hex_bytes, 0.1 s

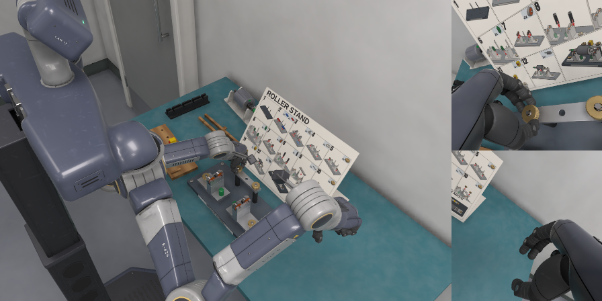R 226 762 495, 0 100 0, 79 0 61, 37, tips 15 21 124, 24 73 125, 6 73 125, -10 41 66, -22 39 60. L 39 1019 913, 0 100 0, -47 0 -88, 18, tips 17 -33 123, 25 -66 126, 5 -65 125, -10 -40 63, -21 -39 57. Base. Camera 1130, 0 71 70, 100 0 0

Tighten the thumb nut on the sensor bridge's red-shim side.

8008008008008008009CA8008008008008008008008008008008008008008008007FD8078017FE80393BFD98008008008008107FF8008008008008017F4800800800800800800
